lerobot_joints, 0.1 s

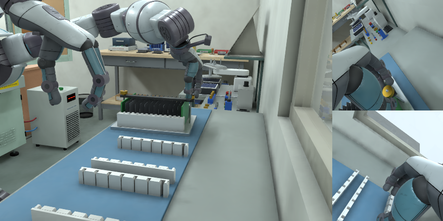R joints 148 78 -85 115 -101 87 -134, 671 -431 223, 0 0 -100, 99 -17 0, 52, tips 21 22 153, 34 94 154, 9 94 154. L joints 146 14 -106 71 82 -108 123, 888 62 128, -1 -1 -100, -29 -96 1, 28, tips 22 -32 153, 34 -80 154, 9 -80 154. Torso joints 280. Base. Camera 885 -949 351, -8 96 -27, 100 9 2
{"right_j1.pos": 148.1, "right_j2.pos": 77.8, "right_j3.pos": -84.7, "right_j4.pos": 115.2, "right_j5.pos": -101.2, "right_j6.pos": 86.8, "right_j7.pos": -134.3, "right_grip.pos": 44, "right_thumb_x.pos": 21.2, "right_thumb_y.pos": 21.7, "right_thumb_z.pos": 153.1, "right_index_x.pos": 33.9, "right_index_y.pos": 93.9, "right_index_z.pos": 154.4, "right_middle_x.pos": 8.7, "right_middle_y.pos": 94.0, "right_middle_z.pos": 154.3, "left_j1.pos": 146.1, "left_j2.pos": 14.2, "left_j3.pos": -106.3, "left_j4.pos": 71.3, "left_j5.pos": 82.2, "left_j6.pos": -107.5, "left_j7.pos": 123.0, "left_grip.pos": 23, "left_thumb_x.pos": 21.9, "left_thumb_y.pos": -31.9, "left_thumb_z.pos": 153.0, "left_index_x.pos": 33.6, "left_index_y.pos": -80.2, "left_index_z.pos": 154.5, "left_middle_x.pos": 9.5, "left_middle_y.pos": -79.8, "left_middle_z.pos": 154.4, "t1.pos": 280.1, "forward.pos": 0.0, "left.pos": 0.0, "turn_left.pos": 0.0}

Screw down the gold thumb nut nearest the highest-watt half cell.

{"right_j1.pos": 148.2, "right_j2.pos": 77.7, "right_j3.pos": -84.7, "right_j4.pos": 115.3, "right_j5.pos": -101.2, "right_j6.pos": 86.8, "right_j7.pos": -134.1, "right_grip.pos": 44, "right_thumb_x.pos": 20.6, "right_thumb_y.pos": 21.9, "right_thumb_z.pos": 153.2, "right_index_x.pos": 33.7, "right_index_y.pos": 94.3, "right_index_z.pos": 154.4, "right_middle_x.pos": 8.7, "right_middle_y.pos": 94.2, "right_middle_z.pos": 154.3, "left_j1.pos": 146.0, "left_j2.pos": 12.0, "left_j3.pos": -107.4, "left_j4.pos": 67.4, "left_j5.pos": 84.8, "left_j6.pos": -110.7, "left_j7.pos": 127.7, "left_grip.pos": 18, "left_thumb_x.pos": 20.9, "left_thumb_y.pos": -35.9, "left_thumb_z.pos": 153.0, "left_index_x.pos": 33.6, "left_index_y.pos": -75.2, "left_index_z.pos": 154.5, "left_middle_x.pos": 8.5, "left_middle_y.pos": -79.8, "left_middle_z.pos": 154.4, "t1.pos": 280.4, "forward.pos": -0.1, "left.pos": -0.2, "turn_left.pos": 0.0}
